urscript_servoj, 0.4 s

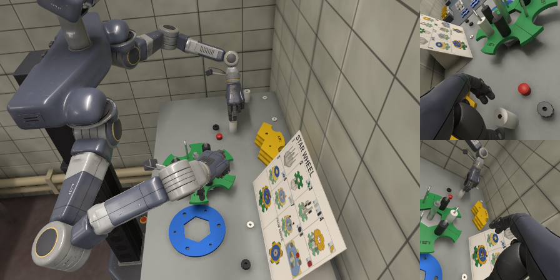R joints 94 76 -69 106 120 -82 -49, 370 -297 315, 10 19 -98, 46 86 21, 96, tips 15 -12 123, 24 106 124, 6 106 126, -10 40 66, -21 39 60. L joints 57 75 -101 74 117 -67 -84, 475 238 98, 0 0 -100, 0 100 0, 50, tips 15 -14 125, 23 -79 126, 6 -79 125, -10 -40 66, -21 -39 59. Torso joints 691. Base. Camera 390 -835 974, -2 72 -69, 100 -5 -7
servoj([1.6464, 1.3287, -1.2092, 1.8567, 2.0995, -1.4238, -0.8552]) # right
rq_move(0) # right
set_thumb([0.015, -0.012, 0.123]) # right
set_index([0.024, 0.106, 0.124]) # right
set_middle([0.006, 0.106, 0.126]) # right
set_ring([-0.010, 0.040, 0.066]) # right
set_little([-0.021, 0.039, 0.060]) # right
servoj([1.0025, 1.3124, -1.7662, 1.2859, 2.0375, -1.1715, -1.4628]) # left
rq_move(122) # left
set_thumb([0.015, -0.014, 0.125]) # left
set_index([0.023, -0.079, 0.126]) # left
set_middle([0.006, -0.079, 0.125]) # left
set_ring([-0.010, -0.040, 0.066]) # left
set_little([-0.021, -0.039, 0.059]) # left
set_torso([0.691])
set_base([0.000, 0.000, 0.0000])

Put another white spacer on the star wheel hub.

set_middle([0.006, 0.105, 0.126]) # right
set_ring([-0.010, 0.040, 0.065]) # right
servoj([0.9980, 1.3018, -1.7687, 1.2786, 2.0310, -1.1663, -1.4665]) # left
rq_move(127) # left
set_thumb([0.015, -0.017, 0.124]) # left
set_index([0.024, -0.077, 0.125]) # left
set_middle([0.006, -0.077, 0.125]) # left
set_base([0.000, 0.000, 0.0002])
